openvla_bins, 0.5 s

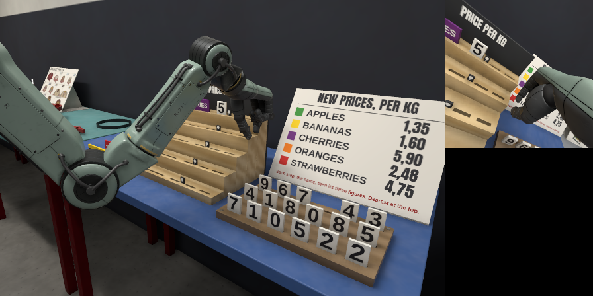R 81 -48 788, 16 86 48, 68 -45 58, 6, tips 19 38 149, 21 74 150, 8 52 90, -13 48 79. Base. Camera 369, 2 -95 -31

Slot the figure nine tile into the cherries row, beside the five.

152 207 107 127 126 127 13 128 128 128 128 128 128 128 128 128 128 128 128 128 128 128
